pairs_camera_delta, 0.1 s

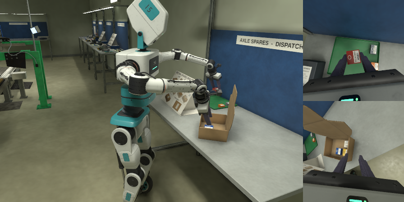R 320 102 1243, 36 66 66, -24 75 -62, 44. L 575 -110 1982, 35 74 57, 62 27 -73, 52. Base. Camera 700, 0 -94 -34

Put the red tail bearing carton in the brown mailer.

R: position x=+0 y=-1 z=+0 rotation rx=+0.0 ry=+0.0 rz=-0.1 | L: position x=-3 y=+10 z=-65 rotation rx=-0.6 ry=+5.5 rz=+2.1 grip=-4 | base forward=+0 left=+0 turn_left=+0.0
